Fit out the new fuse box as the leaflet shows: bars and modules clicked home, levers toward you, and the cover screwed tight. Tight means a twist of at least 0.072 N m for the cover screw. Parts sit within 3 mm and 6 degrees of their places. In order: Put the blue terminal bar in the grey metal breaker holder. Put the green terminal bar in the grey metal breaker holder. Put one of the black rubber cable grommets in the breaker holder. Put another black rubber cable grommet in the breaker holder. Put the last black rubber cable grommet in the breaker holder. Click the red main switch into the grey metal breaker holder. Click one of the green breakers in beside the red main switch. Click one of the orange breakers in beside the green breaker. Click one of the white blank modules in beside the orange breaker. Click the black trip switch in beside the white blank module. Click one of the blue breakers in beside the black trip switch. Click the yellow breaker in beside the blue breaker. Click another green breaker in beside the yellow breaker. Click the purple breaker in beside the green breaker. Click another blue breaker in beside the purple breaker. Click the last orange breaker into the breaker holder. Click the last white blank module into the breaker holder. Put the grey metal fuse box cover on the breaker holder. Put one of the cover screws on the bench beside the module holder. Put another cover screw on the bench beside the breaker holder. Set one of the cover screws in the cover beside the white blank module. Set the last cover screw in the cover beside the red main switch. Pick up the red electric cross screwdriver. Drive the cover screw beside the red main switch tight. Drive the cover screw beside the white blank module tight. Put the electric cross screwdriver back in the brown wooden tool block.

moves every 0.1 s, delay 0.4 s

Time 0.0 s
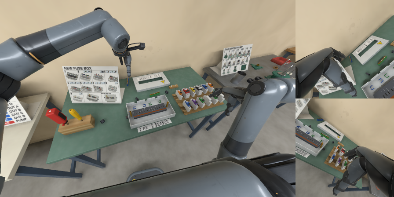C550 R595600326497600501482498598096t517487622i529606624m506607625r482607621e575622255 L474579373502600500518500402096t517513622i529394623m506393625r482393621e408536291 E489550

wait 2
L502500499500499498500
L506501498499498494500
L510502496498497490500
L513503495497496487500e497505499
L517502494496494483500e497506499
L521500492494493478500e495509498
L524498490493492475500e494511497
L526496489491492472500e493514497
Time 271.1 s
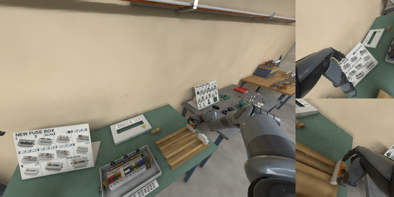C535 R600670397497600501469498595035t517511623i527581625m506544575r487540566e593565310 L365576291502600500499500400096t517513622i529394623m506393625r482393621e381572191 E486534

hold
hold
Rt500505500i500495500
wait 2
Rt500504500i500495500
Ri500495500
Rt500503500i500495500
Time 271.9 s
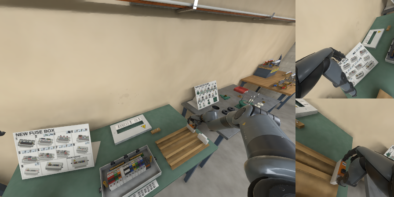C534 R600670397497600501469498595033t517513623i527581625m506544575r487540566e593565310 L365576291502600500499500400096t517513622i529394623m506393625r482393621e380572191 E486534

Rt500498500i500495500
Rt500499500i500499500
Rt500508499i499492498m500500499r500500499
Rt501517498i499485497m500500497r500500497
Rt502522496i499480495
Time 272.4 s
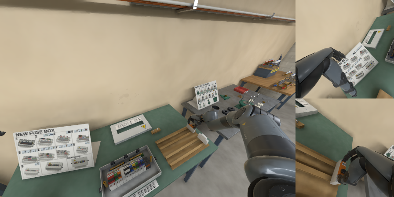C534 R600670397497600501469498595027t517516624i526575625m506544575r487540566e593565310 L365576291502600500499500400096t517513622i529394623m506393625r482393621e380572191 E486534

Rm500500497r500500497
Rt503522495i498479494m500500497r500500497
Rm500500497
Rm500500497r500500497
R501498500
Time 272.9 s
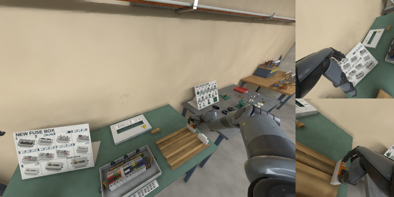C534 R600670397497600501469498595024t515518623i526573625m506544571r487540563e593565310 L365576291502600500499500400096t517513622i529394623m506393625r482393621e380572191 E486534

R500493499m500500497r500501497
R498483499
R494471497
R487470490t505521496m500500497r500501498
R474478482
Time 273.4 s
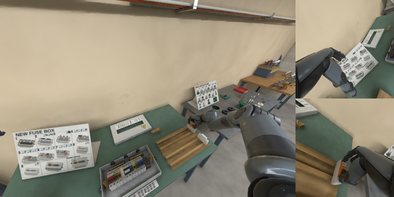C535 R600669397497600501469499595023t515519623i526573625m506544567r487541559e594564310 L365576291502600500499500400096t517513622i529394623m506393625r482393621e380572191 E486534

R463488475
R459494472
R459496472
R459496473
R457496473e510505487
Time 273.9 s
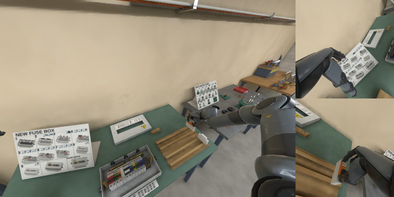C534 R590657390498600501469498595023t515519623i526573625m506544563r487542556e604552302 L365576291502600500499500400096t517513622i529394623m506393625r482393621e381572191 E486534

R456496473e506502492
R456496473e504503495
R457497472e502504497
R459497472e500504500
R459497472e498505503
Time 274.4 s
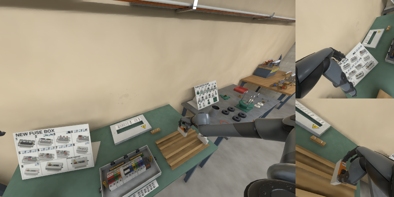C534 R568656375498600501469498595023t516519623i526573625m506544563r487542556e613556291 L365577291502600500499500400096t517513622i529394623m506393625r482393621e380573191 E486534

R459497472
R458497473
R458498473
R458497473
R458497472t505521495m500501500r500501500e489514513
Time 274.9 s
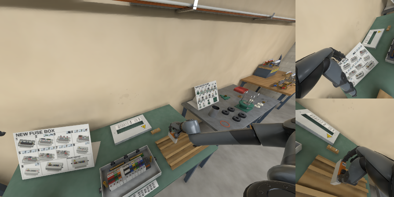C535 R545654360498600501469498595023t516519623i526573625m506544563r487542556e613559291 L365577291502600500499500400096t517513622i529394623m506393625r482393621e380573191 E486534

R458497472e486515515
R458497471e484518515
R459498470e482521514
R462502469e480523514
R464503468e478524513
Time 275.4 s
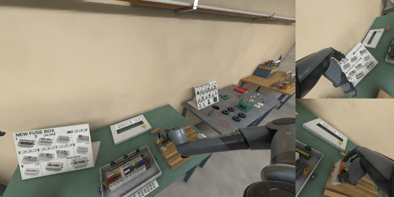C535 R523652345497600501469498595024t516519623i526573625m506545563r486543556e608566297 L365576291502600500499500400096t517513622i529394623m506393625r482393621e380572191 E486534

R471510474e479525509
R481521484e482524505
R489527491e486521501
R493523495e490517500
R495516497e492511500
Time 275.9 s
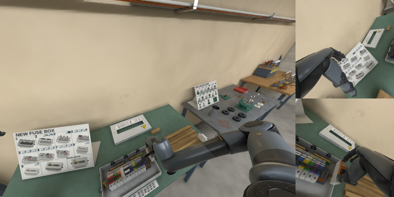C535 R503654329497600501469498595024t517519623i526573625m506545563r486543556e597579304 L365577291502600500499500400096t517513622i529394623m506393625r482393621e381573191 E486534

R496510498
R497504499
hold
hold
hold
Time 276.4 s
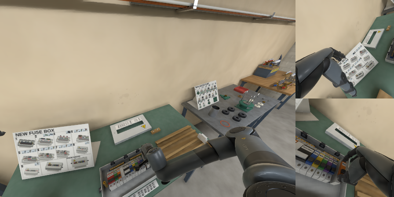C535 R499665327498600501469499595024t517519623i526573625m506545563r486543556e591587304 L365576291502600500499500400096t517513622i529394623m506393625r482393621e380572191 E486534

hold
hold
R499498500
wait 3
R500501499
R500501498501500500500
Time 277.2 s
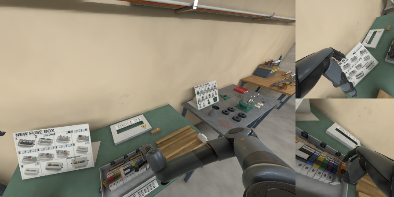C535 R498665327497600501469499595024t517519623i526573625m506545563r486543556e591587304 L365576291502600500499500400096t517513622i529394623m506393625r482393621e380572191 E486534

R499502498
R498502499501500500500
R499503499
R500503500
R500503500
R500503500
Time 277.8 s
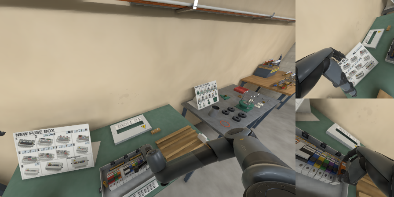C535 R498665326497600502469498595024t517519623i526573625m506545563r486543556e590588304 L365576291502600500499500400096t517513622i529394623m506393625r482393621e380572191 E486534

R500503499
R500503499
hold
R501501500
hold
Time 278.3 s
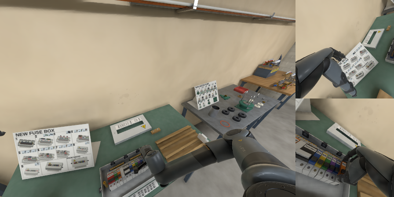C535 R498667326497600502469497595024t517519623i526573625m506545563r486543556e590589304 L365576291502600500499500400096t517513622i529394623m506393625r482393621e380572191 E486534

hold
R500501499
R500503499
R500503500
R500503500
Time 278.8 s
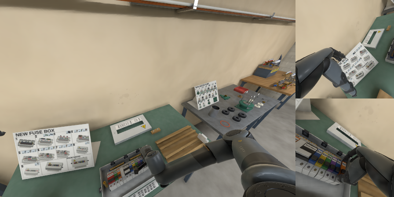C535 R498668326497600502469497595024t517519623i526573625m506545563r486543556e590590303 L365576291502600500499500400096t517513622i529394623m506393625r482393621e380572191 E486534

R500503499
R501504499
R501505500
R501506499
R501506499
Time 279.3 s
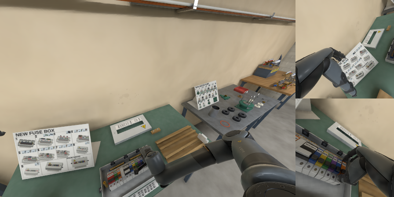C535 R498669326497600502469497595024t517519623i526573625m506545563r486543556e590590303 L365576291502600500499500400096t517513622i529394623m506393625r482393621e380572191 E486534

R501508499
R501509499
R501510499t502521496
R501511499
R502512499
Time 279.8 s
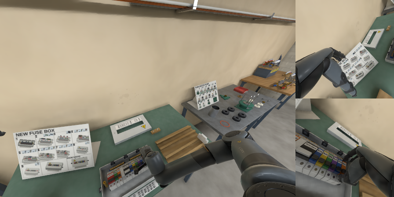C534 R497670326497600502469497595024t516519623i526573625m506545563r486543556e589591304 L365576291502600500499500400096t517513622i529394623m506393625r482393621e380573192 E486534

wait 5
R502510499t503516497i499483496
R502508499t502512498i499487497
R502506500t502510499i499489498
R502504500t501508500i499491499
R501502499t501507500i499492499
R501500499t501506500i499493499m500500501
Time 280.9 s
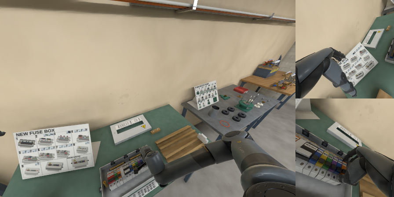C534 R497670327497600502469497595024t516519623i526573625m506545563r486543556e589591304 L365576291502600500499500400096t517513622i529394623m506393625r482393621e380573192 E486534

R501500499r500499501
Rt501505499i499493499m500499502r500499502
Ri500494499m500499502
Rt501504499m500499502r500500502
Rm500500502
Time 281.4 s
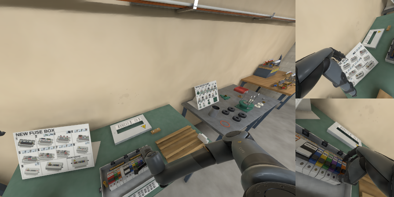C535 R498669326497600502469497595025t516518624i526574625m506545564r486543557e590591303 L365576291502600500499500400096t517513622i529394623m506393625r482393621e380572191 E486534

R500499500m500500502r500499502e499497503
R500498500
Rm500500501
R501498500t500504500
R501497500m500500501
Rr500500501
hold
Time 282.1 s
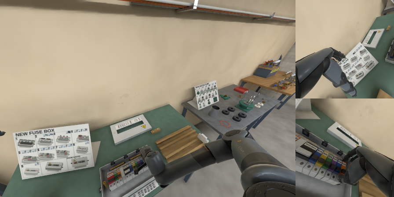C535 R498669326497600502469497595025t516518623i526575625m506544568r487541560e590590303 L365576291502600500499500400096t517513622i529394623m506393625r482393621e380572191 E486534

hold
R500499499t500502500i500497500
Rt500501500i500501500r500500499
Rt500499500
Rt500498500i500501500
Rt500497500i500502500
Rt500497500i500503500
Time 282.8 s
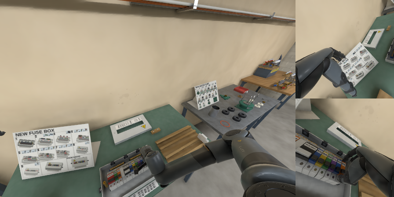C535 R498668326497600502469497595026t516518624i526576625m506544569r487541561e590590304 L365576291502600500499500400096t517513622i529394623m506393625r482393621e380572191 E486534

Rt500494500i500505500m500500502r500500503
Rm500500504r500499504
Rm500500505r500499505
Rt501499500m500500504
R500499500r500500502
R500496500
R501490501m500500501r500500501
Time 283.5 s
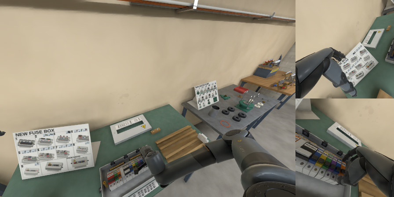C535 R498668326497600502469497595035t516511624i527582625m506544571r487540563e590590304 L365576291502600500499500400096t517513622i529394623m506393625r482393621e380572191 E486534

R503483501
R512480505
R526481510499500500500
R537487514e529469490
R543494516e530469486
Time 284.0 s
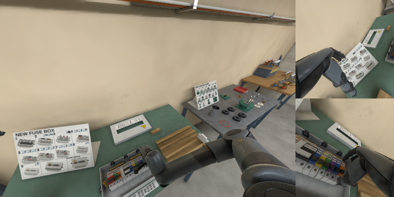C535 R498665326497600502469497595036t517511624i527582625m506544575r487540566e591588304 L365576291502600500499500400096t517513622i529394623m506393625r482393621e380572191 E486534

R546499517e528472482
R547501516e526473480
R546500517
R546501516
R546500517
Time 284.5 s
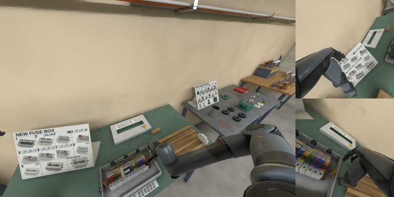C535 R515659332497600501469498595036t517511624i527582625m506544575r487540566e605573298 L365576291502600500499500400096t517513622i529394623m506393625r482393621e380572191 E486534

R546500518
R547500517
R547499518
R547499518
R546499517
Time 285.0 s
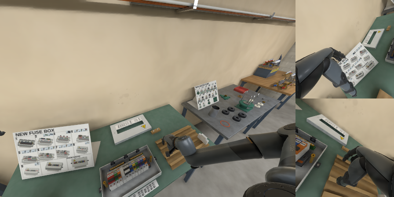C534 R540659342497600501469498595036t517511624i527582625m506544575r487540566e615561287 L365576291502600500499500400096t517513622i529394623m506393625r482393621e380572191 E486534

R546500517
R547501517
R547500517
R547499517
R547499517
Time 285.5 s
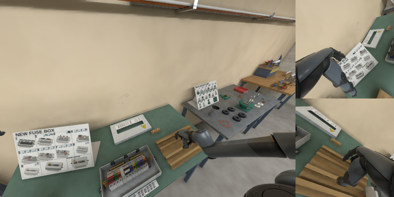C535 R565658351497600501469498595036t517511624i527582625m506544575r487540566e619553280 L365576291502600500499500400096t517513622i529394623m506393625r482393621e380572191 E486534

R547500517
R547500517
R546501517
R542504516
R536509514
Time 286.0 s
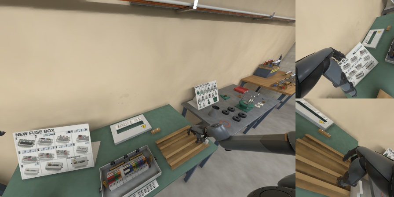C535 R590658360497600501469498595036t517511624i527582625m506544575r487540566e621553276 L365576291502600500499500400096t517513622i529394623m506393625r482393621e380572191 E486534

R525513510
R515514506
R507514503
R502514501
R500513500
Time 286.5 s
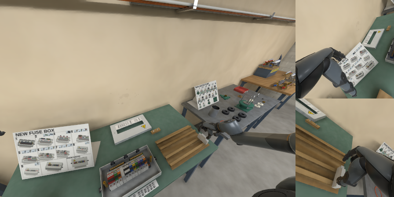C535 R612661368497600501469498595036t517511624i527582625m506544575r487540566e620561278 L365576291502600500499500400096t517513622i529394623m506393625r482393621e380572191 E486534

R500510500
R500507500
hold
hold
hold
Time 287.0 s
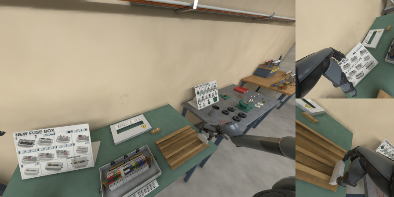C535 R615668370497600501469498595036t517511624i527582625m506544575r487540566e619568279 L365576291502600500499500400096t517513622i529394623m506393625r482393621e380572191 E486534

Rt500502500i500498500
Rt500504500i500495500
Rt500504500
Rt500504500i500495500
Rt500503500i500495500
Rt500503500i500494500
Rt500504500i500494500
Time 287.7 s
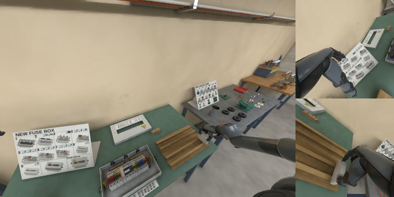C535 R614669370497600501469498595032t517513624i527580625m506544575r487540566e619568279 L365576291502600500499500400096t517513622i529394623m506393625r482393621e380572191 E486534

Rt500499500i500497500
Rt500507499i499492498m500500499r500500499
Rt501516497i499485496m500500497r500500497
Rt502523496i499480494
Rm500500497r500500497
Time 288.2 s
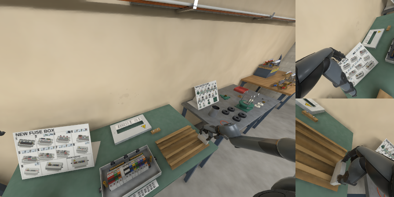C534 R614669370497600501469498595027t517515624i526574625m506544575r487540566e619568279 L365576291502600500499500400096t517513622i529394623m506393625r482393621e380572191 E486534

Rt503522496i498479494m500500497r500500497
Rm500500497r500500497
Rt504522495m500500497r500500497
R500499500
R500494500t505522496m500500497r500501497
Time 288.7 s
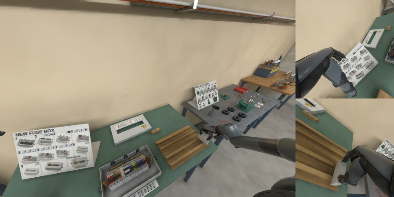C534 R615669370497600501469498595024t515517623i526572625m506544571r487540562e619568279 L365576291502600500499500400096t517513622i529394623m506393625r482393621e380572191 E486534

R499487500
R496476498
R489470495t505522496m500500497r500501499
R476474490
R463484486
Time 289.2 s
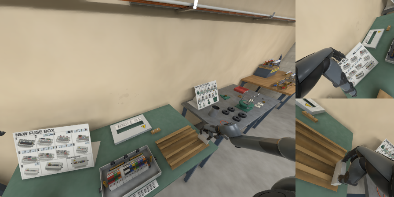C535 R614667370497600501469498595024t515517623i526572625m506544567r487541558e619566279 L365576291502600500499500400096t517513622i529394623m506393625r482393621e380572191 E486534

R455492483m500501499r500501499
R452496482
R453497483
R453497483e495486508
R453496483
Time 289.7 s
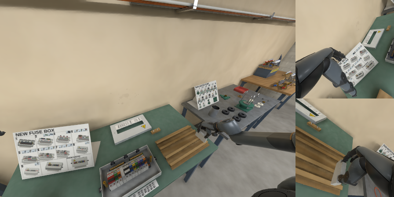C534 R600656364498600501469498595024t516517623i526572625m506544564r487542557e621553276 L365576291502600500499500400096t517513622i529394623m506393625r482393621e380572191 E486534

R452496483
R452497481
R452497481
R452497482
R451497482
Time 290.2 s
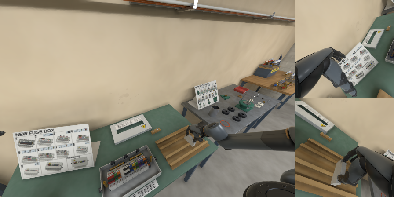C535 R574654355497600501469498595024t516517623i526572625m506545563r486543556e619547279 L365576291502600500499500400096t517513622i529394623m506393625r482393621e380572191 E486534

R451497482
R452496482
R453496482t505522495e488512522
R452496482
R451496482
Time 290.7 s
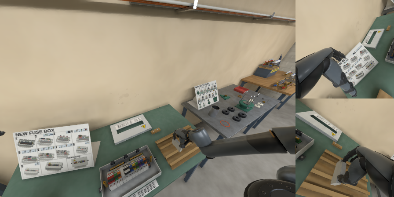C535 R548652345497600501469498595024t516517623i526572625m506545563r486543556e616551285 L365576291502600500499500400096t517513622i529394623m506393625r482393621e380572191 E486534

R451497482
R451498484e474522528
R453501485e470522528
R460505487e471522523
R467510490
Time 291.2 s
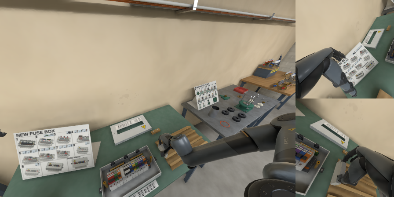C534 R522652335497600501469498595024t516518623i526572625m506545563r486543556e608562298 L365577291502600500499500400096t517513622i529394623m506393625r482393621e381573191 E486534

R481519494
R493524497
R499523499
R500518499
R499512499
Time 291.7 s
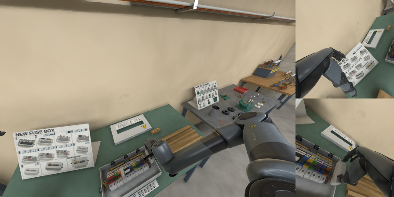C535 R503655329498600501469498595024t517518623i526572625m506545563r486543556e594573308 L365576291502600500499500400096t517513622i529394623m506393625r482393621e381572191 E486534

R499508499
Re497499502
hold
hold
hold
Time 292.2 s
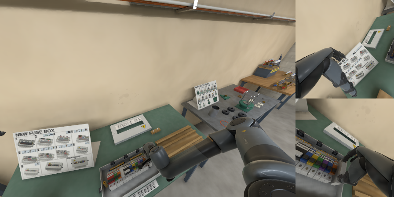C535 R502664328497600501469498595024t517518623i526572625m506545563r486543556e591578308 L365576291502600500499500400096t517513622i529394623m506393625r482393621e380572191 E486534

R500501500500501500500
R499502500500501501500
R499503500
R499503500
R499503500
R500503500
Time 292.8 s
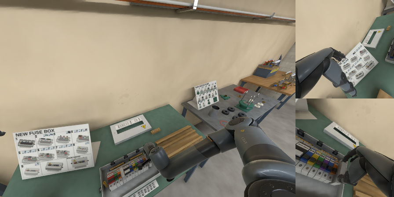C535 R502665328497600501470498595024t517518623i526572625m506545563r486543556e591578308 L365576291502600500499500400096t517513622i529394623m506393625r482393621e380572191 E486534

R500503500
R500504500
R500504500
R501504500
hold
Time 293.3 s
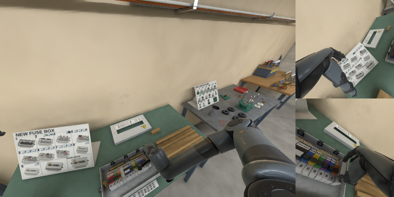C535 R502667328497600501470498595024t517518623i526572625m506545563r486543556e590580308 L365576291502600500499500400096t517513622i529394623m506393625r482393621e380572191 E486534

R501503500500501500500
hold
R501502500500500500500
hold
hold
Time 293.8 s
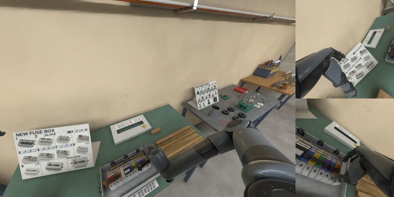C534 R502668329496600501470498595024t517518623i526572625m506545563r486543556e590580308 L365576291502600500499500400096t517513622i529394623m506393625r482393621e380572191 E486534

R501504500
R501505500
R500506500
R501507500
R501508500
R502508500
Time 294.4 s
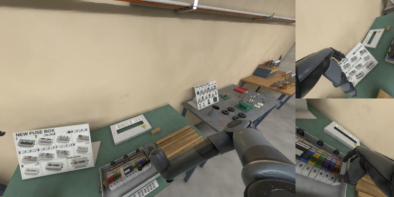C534 R502668329496600501470497595024t517518623i526572625m506545563r486543556e590581308 L365576291502600500499500400096t517513622i529394623m506393625r482393621e380572191 E486534

R502509500
R502510500
R502511500
R502510500
R502510500
